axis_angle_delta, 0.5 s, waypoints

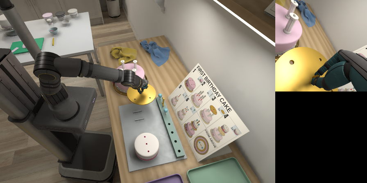R 482 127 159, -4 -1 -100, 64 77 -4, 0, tips 13 28 105, 14 44 106, 5 38 53. Base. Camera 560 -465 882, -11 63 -77, 99 12 -4

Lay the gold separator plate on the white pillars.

position: -5.5 11.1 5.7; rotation: 0.05 -0.25 -0.97 7.3; gripper: 0.0; thumb: 0.1 1.2 -0.4; index: 0.1 -0.5 -0.2; middle: 0.0 0.0 0.0
